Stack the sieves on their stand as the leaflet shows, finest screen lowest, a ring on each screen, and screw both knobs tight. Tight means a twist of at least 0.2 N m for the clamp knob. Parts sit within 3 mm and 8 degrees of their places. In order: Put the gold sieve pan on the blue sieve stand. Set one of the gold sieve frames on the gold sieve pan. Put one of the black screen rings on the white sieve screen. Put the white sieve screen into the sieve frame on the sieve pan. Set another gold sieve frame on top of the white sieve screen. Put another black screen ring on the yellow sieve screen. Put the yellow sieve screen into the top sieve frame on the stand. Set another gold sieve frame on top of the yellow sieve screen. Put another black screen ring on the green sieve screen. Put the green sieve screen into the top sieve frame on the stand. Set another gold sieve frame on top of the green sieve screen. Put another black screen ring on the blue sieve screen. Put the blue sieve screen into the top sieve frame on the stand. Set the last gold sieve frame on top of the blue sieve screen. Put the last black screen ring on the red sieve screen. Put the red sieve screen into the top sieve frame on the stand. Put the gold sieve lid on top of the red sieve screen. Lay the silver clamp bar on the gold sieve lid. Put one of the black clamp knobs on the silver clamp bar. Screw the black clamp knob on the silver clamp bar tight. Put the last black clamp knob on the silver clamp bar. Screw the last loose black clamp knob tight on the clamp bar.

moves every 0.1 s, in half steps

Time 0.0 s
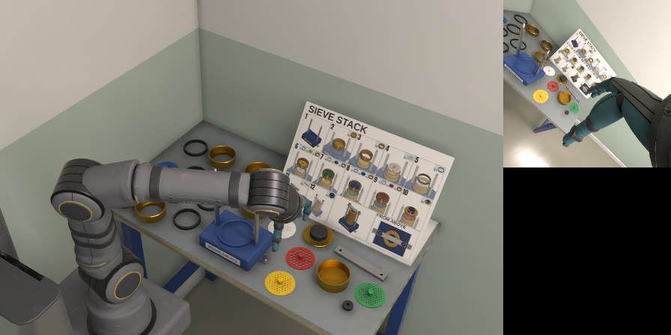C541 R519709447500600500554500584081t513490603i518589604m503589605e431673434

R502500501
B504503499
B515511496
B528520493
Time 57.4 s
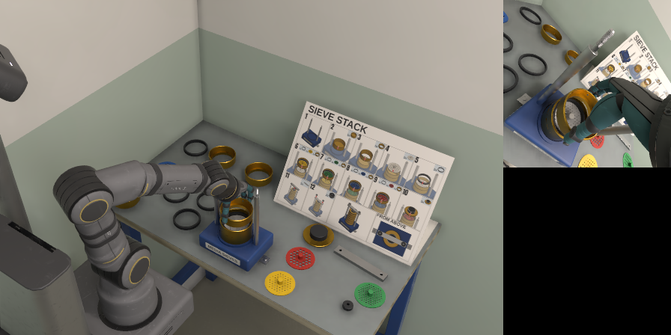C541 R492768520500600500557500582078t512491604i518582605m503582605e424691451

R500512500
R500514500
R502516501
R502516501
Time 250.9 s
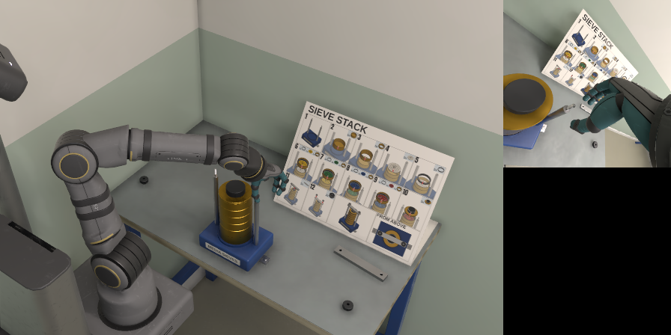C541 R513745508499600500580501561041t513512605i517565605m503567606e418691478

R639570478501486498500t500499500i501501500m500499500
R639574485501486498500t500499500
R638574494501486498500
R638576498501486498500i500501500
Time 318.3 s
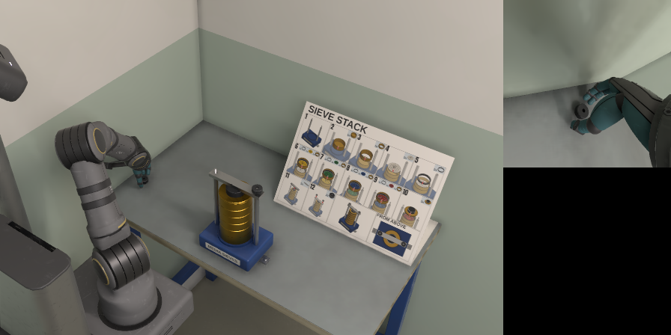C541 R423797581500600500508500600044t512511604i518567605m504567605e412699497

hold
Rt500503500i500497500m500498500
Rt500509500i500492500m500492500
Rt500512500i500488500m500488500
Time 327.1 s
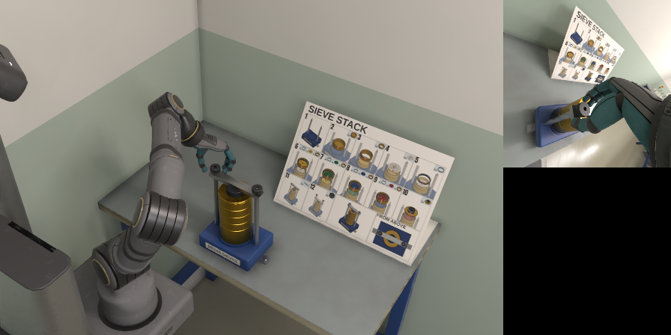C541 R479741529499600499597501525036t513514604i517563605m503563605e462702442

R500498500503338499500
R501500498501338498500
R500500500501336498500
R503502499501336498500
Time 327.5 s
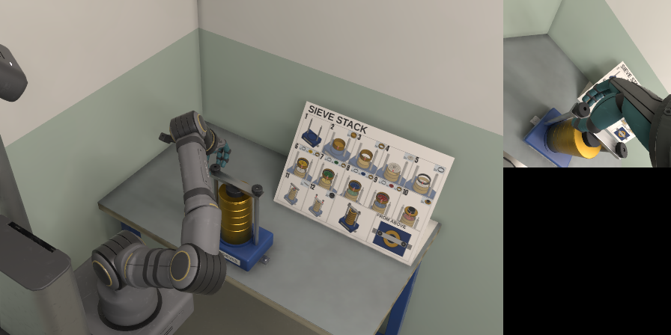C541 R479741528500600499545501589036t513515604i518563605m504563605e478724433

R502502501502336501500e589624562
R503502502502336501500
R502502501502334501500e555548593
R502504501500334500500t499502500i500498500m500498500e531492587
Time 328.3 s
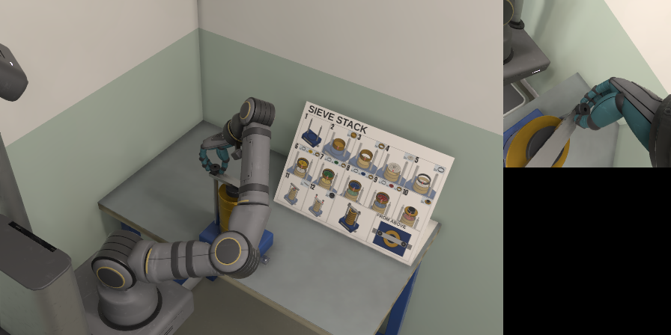C541 R479741528500600500409500541022t513521604i518556606m504555605e493736456

R500498500500604500500t502523492i499486495m500494497e463474400
R500498500501646498500t503531487i499480492m500490496
R499498502501660498500
R501498503503666499500t504529487i499479492m501489496e394420383
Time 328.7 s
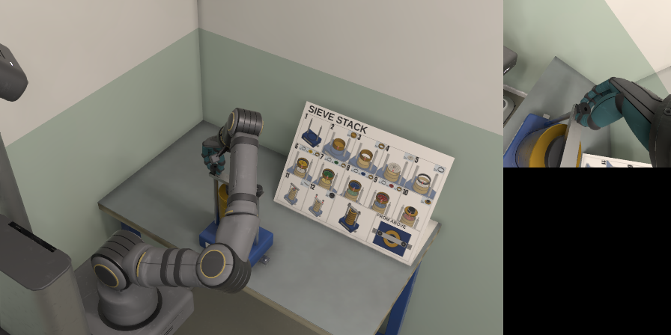C541 R479741528501600499448501586018t512525603i518555605m503555604e486731440

R501498503503668499500
R501498503503668499500
R502498504503668499500
R503500502503668499500e354372523
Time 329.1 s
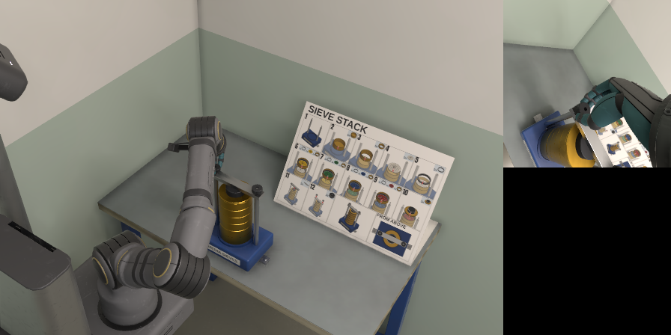C541 R479741528500600499522501598018t512525603i518555605m504556605e466714428

R503502502503668499500e399394560
R503502502501668498500t504527488e452416593
R504500500501668498500e487434619
R504498500500670496500e474434637
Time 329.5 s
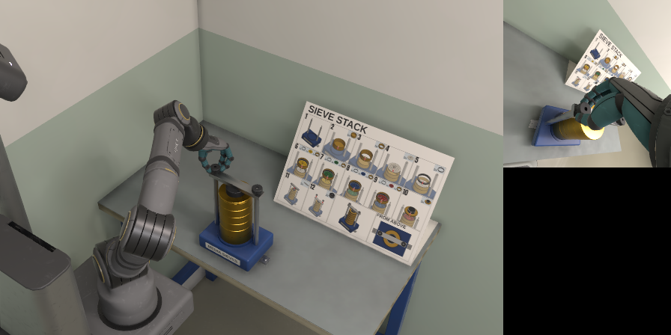C541 R479741529497600499593503536018t512525603i518555605m504555605e455700439

R504498498499670494500
R504498498497670493500t503521492i499485494m500492497
R502498497496670495500t501508498i500495499m500498499
R501498498498654496500t499500500i500501500m500501500
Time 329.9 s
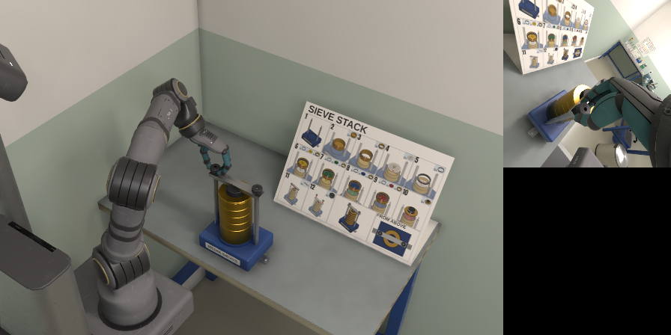C541 R480741529498600500587502451018t513523604i518554605m503554604e444690462

R499498497500572496500t499500499i500502500m500503500
R500498500502476497500t499500499i500503500m500503500e523502470
R500498500501396498500t500499500i500503500m500503500
R500498500501356498500t500495500i500506500m500506500e619536350
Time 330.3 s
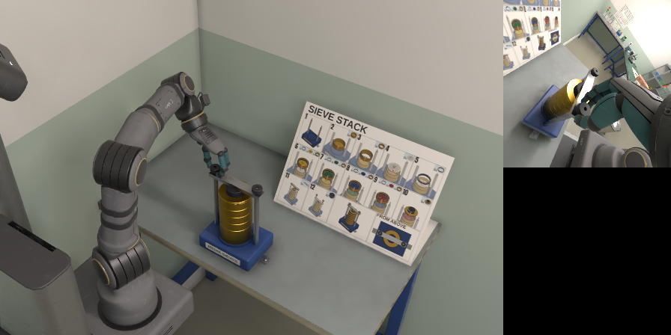C541 R480741529499600500579501439024t512521604i518557605m503558604e440689466

R499496502501340498500t500493501m500505501
R499496502503334499500
R499496502503334499500t501497500e620612363
R500498500503334499500t501500500m500501500
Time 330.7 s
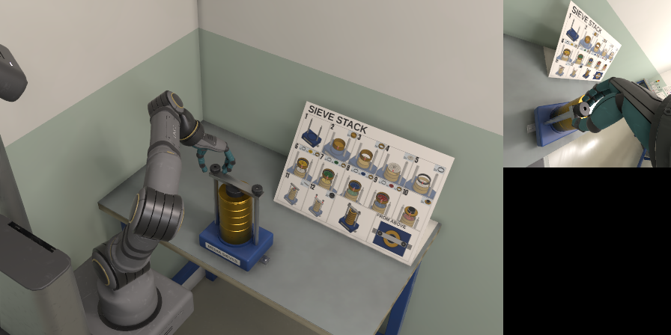C541 R479741529499600499600501508035t512515604i518563605m503562605e460700443

R500498500503334499500
R500498500501332498500
R502500501501332498500
R503502499503332499500
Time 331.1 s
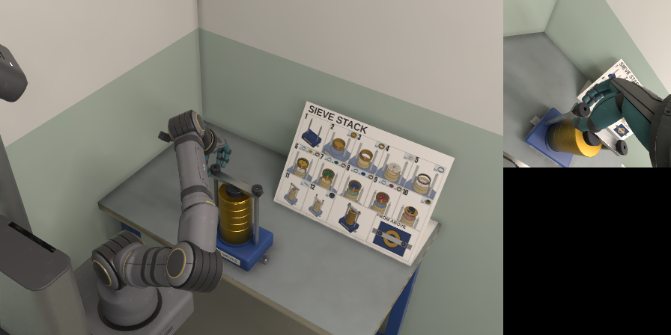C541 R479741528500600499549501587035t513515604i518563605m503563605e477722432

R503502499503332499500e595632556
R503502499502332501500
R502504501500332500500e561556595
R502504501500330500500t500502500i500498500m500497500e534496589
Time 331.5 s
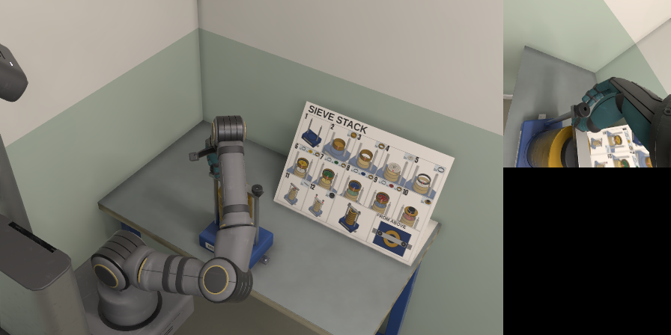C541 R479741528500600499464501593035t513516604i518563605m503563605e490740442

R502502501500330500500t500508500i500492500m500492500e510442586
R502498501502340501500t500505500i500495500m500496500e498426586
R501496503503382502500t500509499i500495499m500497499
R501496503503430502500t499500500i500498500m500498500e496464545
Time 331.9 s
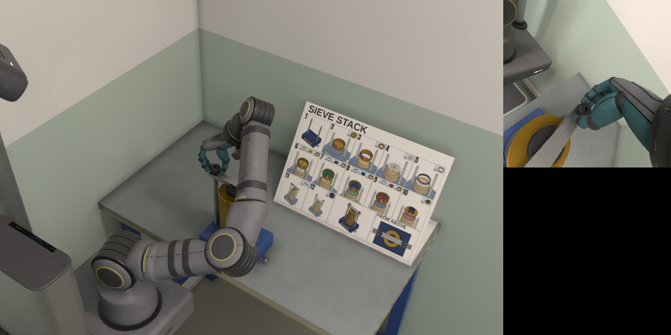C541 R479741528501600499407501536023t513521604i518557605m503558605e491732455

Rt500498500i500496500m500495500
R500498500500488500500
Rt500501500i500499500m500497500
Rt501514497i499493498m500497498
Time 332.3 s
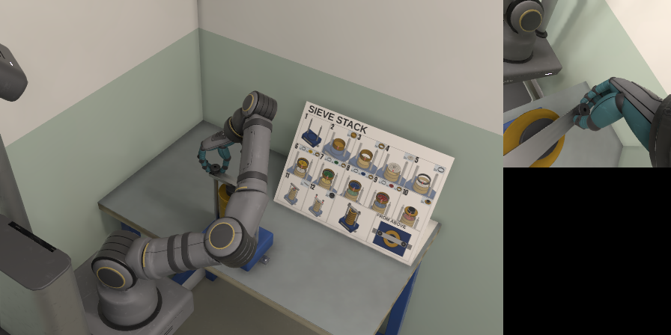C541 R479741528500600500403500523022t513520604i518555605m503555606e491730457

Rt502526491i499485494m500493496
R502500501500508500500t503532486i499480491m500490495
R500498500500550500500t502523491i499485494m501492497
R499498502500598500500t501520493i499487495m501493497
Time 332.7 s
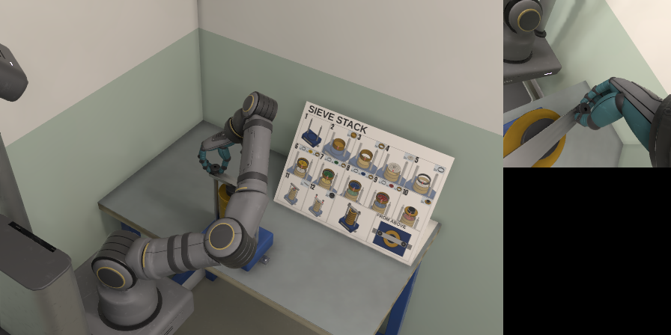C541 R479741528500600500404500528017t513524604i517554605m503554604e491729456

R499498502500636500500
R499498502500656500500t501521492i500485495e413450366
R501498503502664501500t502524491i500483494m500491497
R501498503502668501500t503527488i500481492m501490496
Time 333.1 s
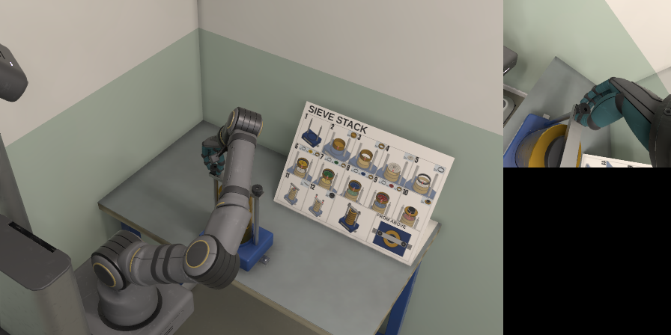C541 R479741528501600499448501586018t512524604i518554605m503555605e480723437

R501498503503668499500t504529488
R502498501503668499500m501489495
R501500503503666499500t505528488e341400503
R502502504502666501500t506526488i495483493e389418535
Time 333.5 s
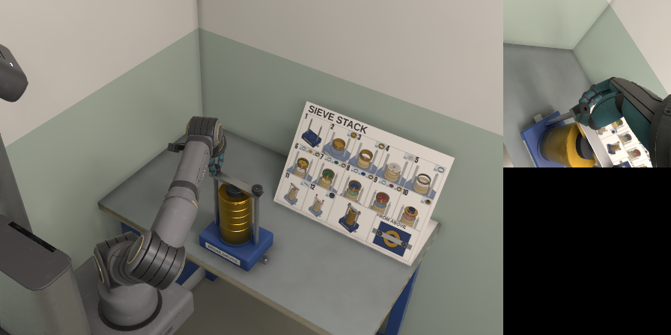C541 R479741528500600499533501594016t511525604i522553605m504556605e456707428

R503502502501668498500t506525489e439432564
R503500502501668498500e472438591
R504500500500670496500t505524490i499482493m500490496e493442613
R504500500500670496500e502448633
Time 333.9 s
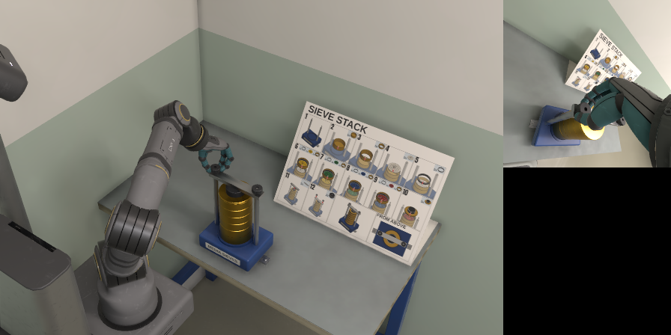C541 R479741529498600499593503536017t514525604i517555605m503555604e448697439

R503500499499670494500t503525489i499481492e491452647
R504498498499670494500t502520493i498486495m501493498
R502498497497670493500t501507498i499495499m500498499
R499496497497654493500t499500500i501501500m500501500
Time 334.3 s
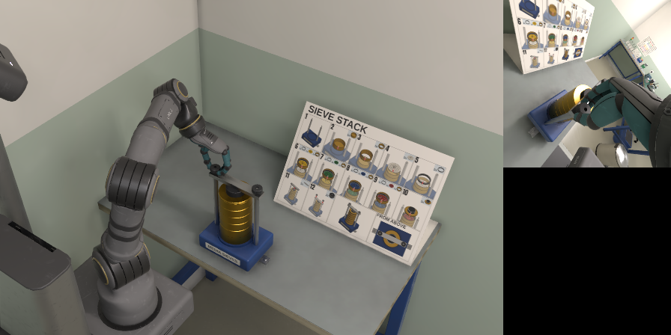C541 R480741529498600500587502451018t514523604i517554605m503554604e444690462

R498496499499572494500t499500500i501502500m500502500
R500498500499476497500t499500499i501503500m500503500e524504473
R500498500500396500500t500499499i500503500m500503500
R500498500500356500500t500494500i500506500m500506500e626540350
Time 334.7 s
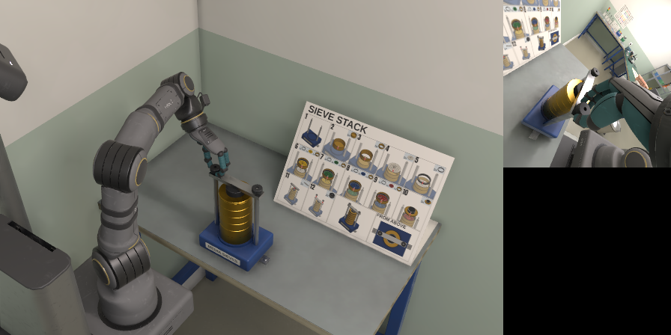C541 R480741529499600500574500432022t514522604i519557605m503556604e441689466

R499498502503340499500t499493500
R499496502503336499500t499494501m500505501
R499496502503334499500t499498501e620614363
R499496502503334499500i499501500
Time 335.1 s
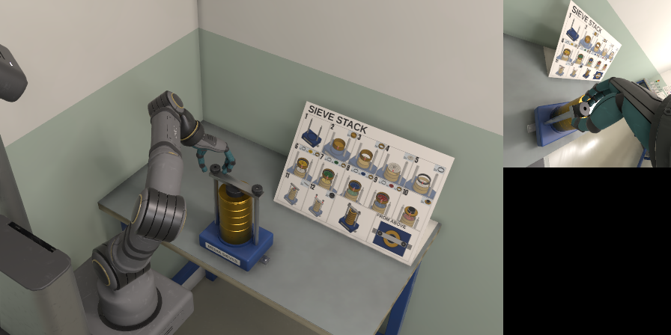C541 R479741529499600499598501519036t513514604i518563605m503563605e461701444

R500498500503332499500
R500498500503332499500m501500500
R501500498503332499500
R503502499503334499500
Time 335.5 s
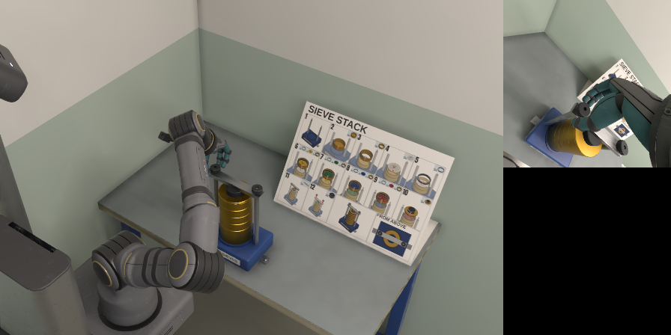C541 R479741528499600499548501588035t513515605i517563605m503563605e477723433

R503502499503334499500e592630557
R503502502503332499500
R502504501500330500500e560556596
R503504502500330500500t500504500i500498501m500497500e533494591
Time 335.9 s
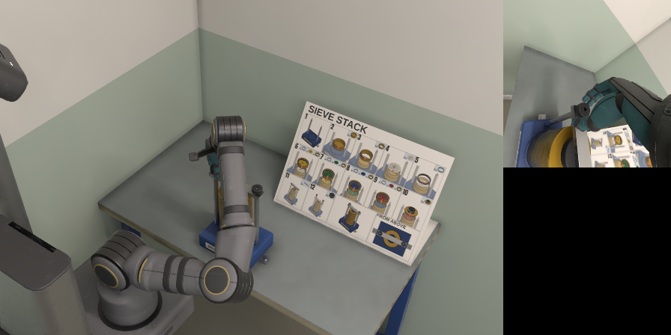C541 R479741528500600499464501593035t513515605i517563605m504563605e490740442

R502500501500332500500t500509500i500492501m500492500e520466597
R502498501502348501500t500507499i500493500m500494500
R502496501503430502500t500510498i500494498m500496499
R501498503502524501500t500500499i500496500m500498500
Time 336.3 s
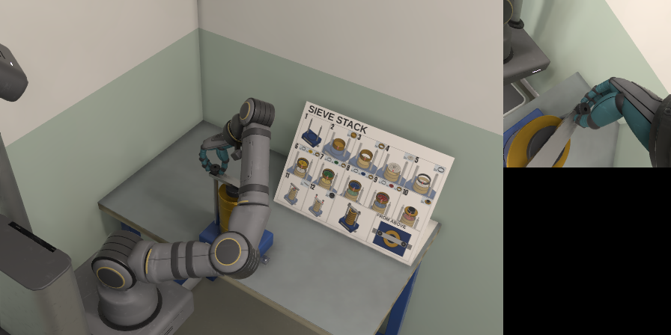C541 R479741528500600499411501545023t513522605i517557606m504557605e493737456

R500498500500604500500t500501500i500498500e464474402
R498498499500644500500t501513497i500490498m500496499
R499498502501660498500t503526491i499483494m500492497
R501498503503666499500t504531486i499480491m500489495e395420381
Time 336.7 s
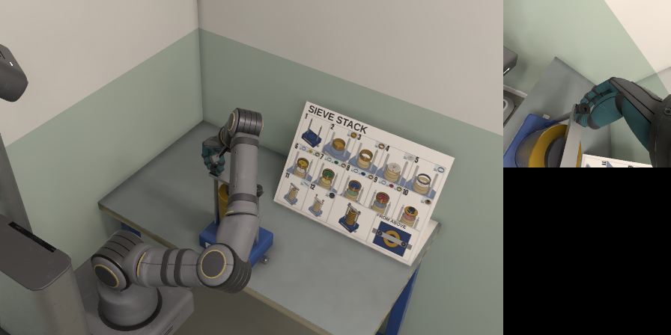C541 R479741528500600499439501579020t513523604i518555605m504556605e486731440

R501498503503668499500m500489495
R501498503503668499500t504530486i499478491m500487495
R503500502503668499500
R503500502503668499500e354370523
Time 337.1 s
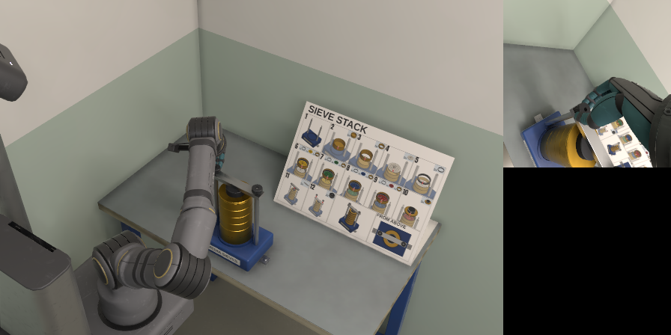C541 R479741529500600499532501595017t515526604i513556605m502555605e467715428

R504502500501668498500t501528487m502488495e399392560
R504502500501668498500t498526488m502489495e452416593
R504500500501670498500t496525489m502490496e487432619
R503498499500670496500i504478492e474434637
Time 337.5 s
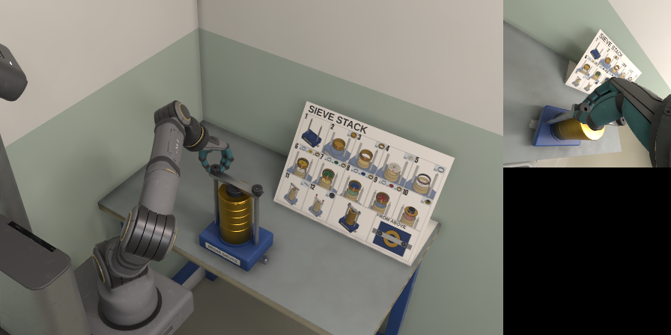C541 R479741529497600499593503536017t517526604i513555605m503554605e455700439

R503498499499670494500t495525489
R502498497497670493500t497520493i502484494m501493497
R502498497497670493500t501508498i497495498m500497499
R500498496498654496500t506501500i494503500m499500500
